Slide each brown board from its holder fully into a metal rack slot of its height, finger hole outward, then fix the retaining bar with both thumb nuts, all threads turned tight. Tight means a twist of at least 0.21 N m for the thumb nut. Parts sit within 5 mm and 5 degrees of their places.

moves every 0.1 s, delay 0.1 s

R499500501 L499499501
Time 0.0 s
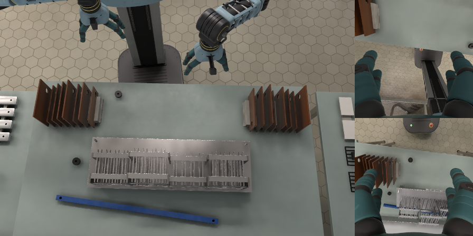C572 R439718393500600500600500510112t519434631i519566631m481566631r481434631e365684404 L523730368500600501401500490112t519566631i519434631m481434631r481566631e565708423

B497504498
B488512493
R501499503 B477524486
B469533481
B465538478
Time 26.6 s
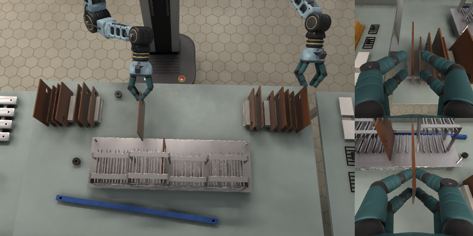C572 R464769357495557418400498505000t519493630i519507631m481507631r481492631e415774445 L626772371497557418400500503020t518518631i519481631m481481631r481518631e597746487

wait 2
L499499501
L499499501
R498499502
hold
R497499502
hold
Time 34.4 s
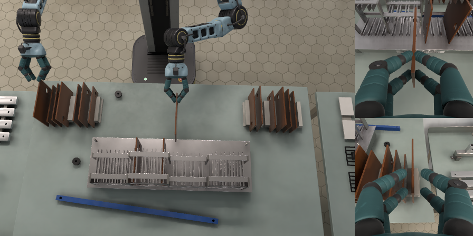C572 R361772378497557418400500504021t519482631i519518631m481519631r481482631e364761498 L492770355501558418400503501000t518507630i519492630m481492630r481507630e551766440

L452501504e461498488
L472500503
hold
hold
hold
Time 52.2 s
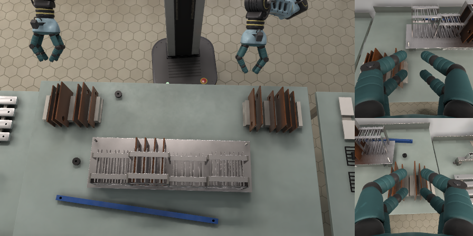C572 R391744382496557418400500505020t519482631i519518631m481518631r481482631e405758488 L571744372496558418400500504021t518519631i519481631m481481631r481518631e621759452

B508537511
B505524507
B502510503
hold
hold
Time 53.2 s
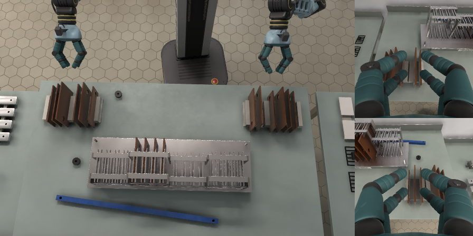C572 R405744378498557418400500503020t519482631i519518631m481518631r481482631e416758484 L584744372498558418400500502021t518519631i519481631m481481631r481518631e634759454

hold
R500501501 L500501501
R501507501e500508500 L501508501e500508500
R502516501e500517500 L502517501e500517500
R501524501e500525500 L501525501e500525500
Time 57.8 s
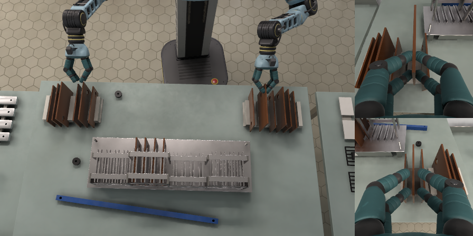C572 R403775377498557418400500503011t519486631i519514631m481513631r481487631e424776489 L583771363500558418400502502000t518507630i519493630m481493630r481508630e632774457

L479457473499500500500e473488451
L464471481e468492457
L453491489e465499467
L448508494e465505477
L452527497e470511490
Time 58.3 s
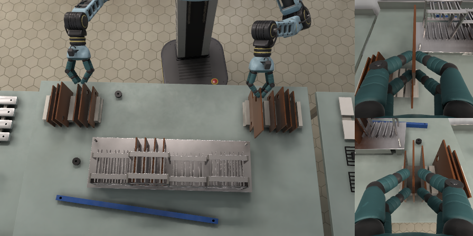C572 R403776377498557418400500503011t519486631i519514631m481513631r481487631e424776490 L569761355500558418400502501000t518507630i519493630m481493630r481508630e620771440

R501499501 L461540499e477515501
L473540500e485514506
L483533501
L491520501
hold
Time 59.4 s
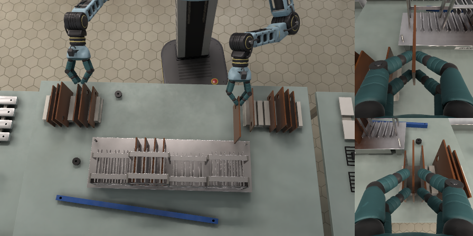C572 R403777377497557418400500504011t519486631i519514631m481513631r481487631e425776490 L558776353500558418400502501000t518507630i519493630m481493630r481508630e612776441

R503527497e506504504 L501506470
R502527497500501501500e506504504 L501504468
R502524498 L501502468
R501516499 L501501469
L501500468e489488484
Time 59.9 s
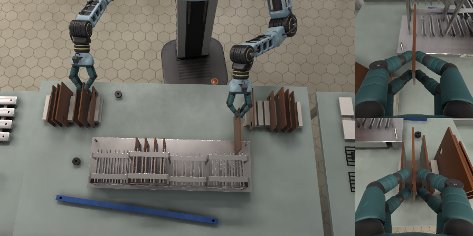C572 R404787375495558418400498505011t519486631i519514631m481513631r481487631e427778491 L558778340500558419400502501000t518507630i519493630m481493630r481508630e608774435

L500500463t500477487m500535473e486485481
L499500457e482481479
L499500453
L499499452
L499500458
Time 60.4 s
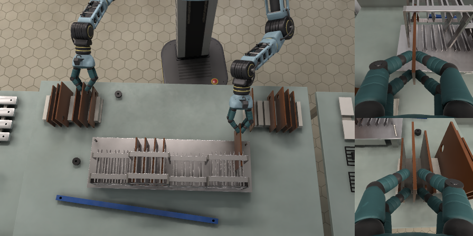C572 R404789375494558418400498505011t519486631i519514631m481513631r481487631e427778491 L557778323500558419400502501000t518507630i519493630m481493630r481508630e600766427

L499500466
L500499476
L500499483
L501499490
hold
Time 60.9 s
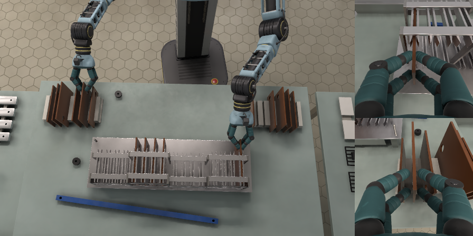C572 R404789375495558419400498505011t519486631i519514631m481513631r481487631e427778491 L557778311500558419400502501000t518507630i519493630m481493630r481508630e593760422

hold
hold
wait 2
Rt500505500i500496500m500496500r500505500 Lt500482491i500528483m500528481r500472482
Lt500494497i500510495m500510495r500490495
Rt500505500i500496500m500495500r500505500 Lt500501500i500499500m500499500r500501500
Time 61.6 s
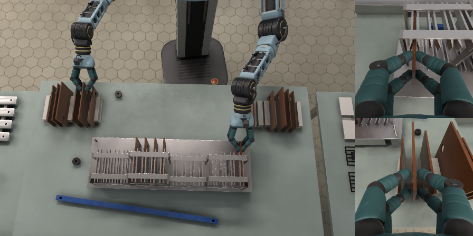C572 R404789375495558419400498505005t519490631i519511631m481511631r481489631e427778491 L557778310500558419400502502000t518508630i519493631m481493630r481508631e593759422

Rt500505500i500496500m500495500r500505500 Lt500503500i500497500m500497500r500503500
Rt500501500i500498500m500501500r500505500 Lt500505500i500495500m500495500r500505500
Rt500506497i500492496m500492496r500508496 Lt500509500i500490500m500490500r500509500
Rt500515491i500477487m500477486r500522486 Lt500508501
Rt500523485i500466476m500465475r500533475 Lt500505501i500494500m500494500r500505500
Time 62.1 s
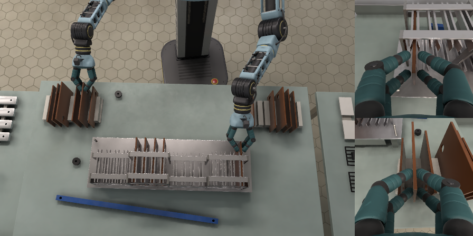C572 R404789375495558419400498505000t519493631i519509631m481509631r481493631e427778491 L557778310500558419400502502017t518517630i519483631m481484631r481517631e593759422

R501498502t500524484i500464473m500463473r500534473 L500499503i500498500
R501491501t500523486r500534475 L501498508
R500482499i500465474m500464474 L502496516500501501500
R501466490 L504493533e524517513
R501452480 L508491548499501502500e534524521
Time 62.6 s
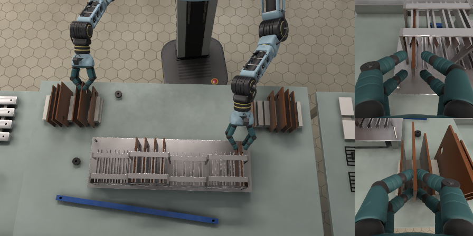C572 R404785374495558419400498505000t519494630i519509630m481508630r481494630e425777489 L557777314499558419400502502021t518519631i519481631m481481631r481518631e596762424

R504443469 L518492559e544527529
R508443463 L531495563e549525535
R522456467 L545497562e554520541
R539472475 L555499559e558514546
R560489485 L561501558e559507551
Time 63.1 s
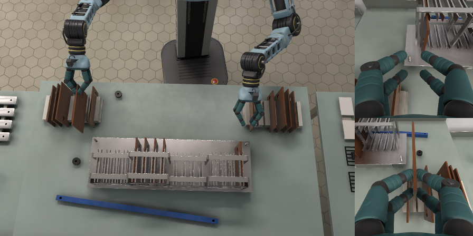C572 R409766361495558419400498505000t519494630i519509630m481508630r481494630e414769474 L569775338498557418400500503021t518519631i519481631m481481631r481518631e617772439

R576502491 L562502558e559500556
R583513494 L560500559e558491561
R584520496 L558498558501500500500
R585521497 L555498555
R587519499 L551500549
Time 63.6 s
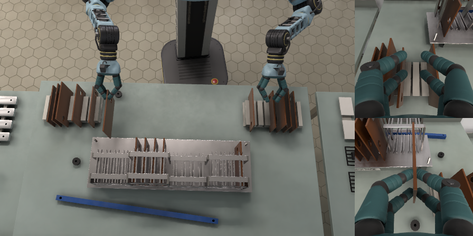C572 R441771357494558419400498506000t519494630i519509630m481508630r481494630e414769466 L594775361498557418400499502021t518519631i519481631m481481631r481518631e640768464

R588514499 L539501538
R589510498 L527501526
R593504497 L514501515e514476518
R596500496 Le508486509
R597496496
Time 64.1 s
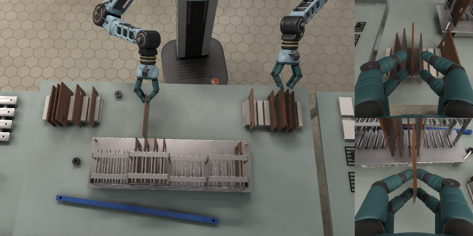C572 R477775356493558419400498507000t519494630i519509630m481508630r481494630e430778445 L604776371498557418400500503021t518519631i519481631m481481631r481518631e650756478

R596495496e572514450
R594496497t500522487i500464473e573508457
R592498498e573502465
R589500498e571497472
R582501498e566493479
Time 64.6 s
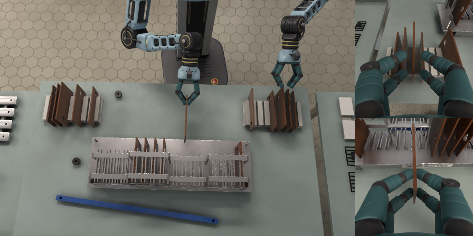C572 R515775354493558419400498506000t519494630i519509630m481508630r481494630e460782428 L605776372498558418400500502021t518519631i519481631m481481631r481518631e650756479

R565501499e552492486
R546501500
R525501501
hold
R502500501
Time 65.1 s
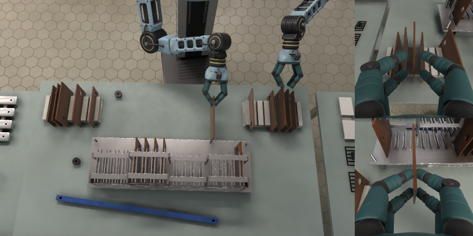C572 R534775354494558419400498506000t519494630i519509630m481508630r481494630e475779424 L605776372498558418400500503021t518519631i519481631m481481631r481518631e650756478

L499499501
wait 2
R499499501499500500500
hold
L497498501
hold
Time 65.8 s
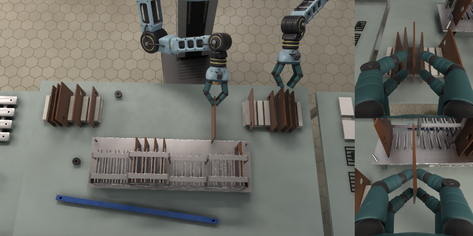C572 R535775354494557418400498505000t519494630i519509630m481508630r481494630e475779424 L605776372498558418400500503021t518519631i519481631m481481631r481518631e650756478

hold
hold
hold
R497503494 L500508499500500499500t500495500i500504500m500504500r500496500
R496507485 L500518496500500498500
R494509477500499500500 L500526494i500504500m500504500r500496500
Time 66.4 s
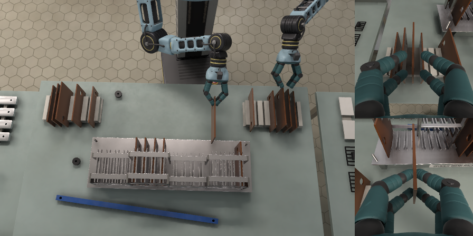C572 R534776353494557418400498506000t519494630i519509630m481508630r481494630e475779424 L605777371498558418400500503017t518516631i519483631m481483631r481517631e649758478

R493508472 L499529494499499498500t500495498i500508498m500507498r500492498
R494505471 L499528495t500499500i500501500m500500501r500499500
R495503471e500490490 L499524497t500501500m500500501
R497502471 L500516499
R498501469
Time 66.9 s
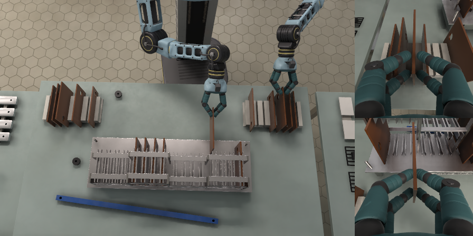C572 R533778341495557418400498505000t519494630i519509630m481508630r481494630e475776421 L605788369500557418400502502010t518513631i519487631m481486631r481513631e646764479

R498501462t500521487i500464471m500464473
R498502455 Lm500499500
R498502450 L499500500
R497502448t500521488i500464473 Lm500498500
R497502456e514474484
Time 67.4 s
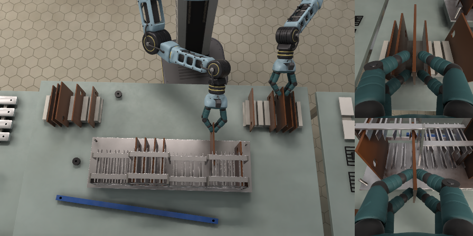C572 R533778324494557418400497505000t519494630i519508630m481508630r481494630e481768415 L605789369500557418400502502011t518514631i519486631m481487631r481514631e646764479

R497501466
R497501476
R497501482 Lm500497501
hold
hold
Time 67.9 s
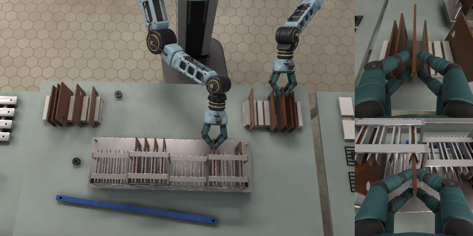C572 R532778312495557418400498505000t519494630i519508630m481508630r481494630e484762412 L605789369500557418400502502011t518514631i519486631m481487631r481514631e646764479

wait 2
Lm500497501
hold
R499502500t500511495i500480489m500480489r500519489 Lt500496500i500504500m500503500r500496500
Rt500501500i500501500m500501500r500501500 Lm500504500
Rt500498500i500502500m500502500r500498500 Lt500496500i500504500r500496500
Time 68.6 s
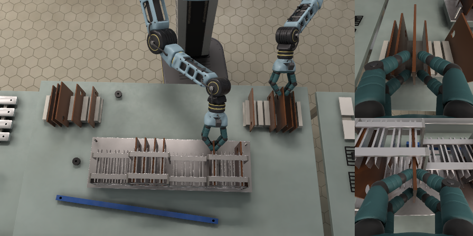C572 R532778311495557418400498505000t519493630i519509630m481509630r481493630e484761412 L605789369500557418400502502006t518511631i519489631m481488631r481511631e646764479

Rt500496500i500504500m500504500r500496500 Lt500496500i500504500m500504500r500496500
Rt500490500i500508500m500508500r500490500 Lt500496500i500504500m500504500r500496500
R498500500t500489500i500509500m500509500r500488500 Lt500501500i500499500m500502500r500501500
Rt500493500i500505500m500505500r500492500 Lt500491496i500514493m500514493r500486493
Rt500497500 Lt500482490i500528483m500527483r500472483
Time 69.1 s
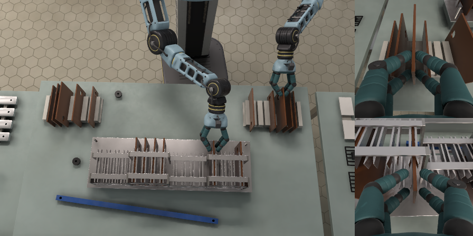C572 R532779311495557418400498505020t519482630i519518630m481518631r481482631e484761412 L605789369500557418400502502001t518509631i519491631m481492631r481509631e646764479

Rt500500501i500500501 Lt500475484i500536473m500535473r500464473
Rt500500501 Li500535474m500534474r500465474
R499498506 L499495500
R498497513 L499488499t500478486
R497496526500499499500 L498475495
R496494542500499498500 L497460489500500500500
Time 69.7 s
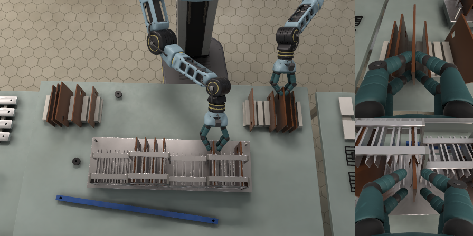C572 R532779313495557418400498505021t519482631i519519631m481518631r481481631e482764413 L605788368500557418400502502000t518507630i519492630m481493630r481507630e646763478

R486492549500499498500e470528515 L497447481e497496467
R470492545 L497437471e492496454
R451494537 L492438467e486497447
R433496529 L485446469
R420498525 L469461478
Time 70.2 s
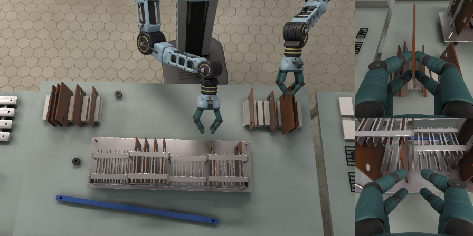C572 R522776329498557418400500503021t519482631i519519631m481518631r481481631e466775420 L604766358500558419400502502000t518507630i519492630m481493630r481507630e643762460

R412498523500500500500e432510530 L449476488
R409496522e430503534 L432488496
R408495520e430496537 L422496501
R408495520e433490541 L419506503
R410498519e436485545 L420517503
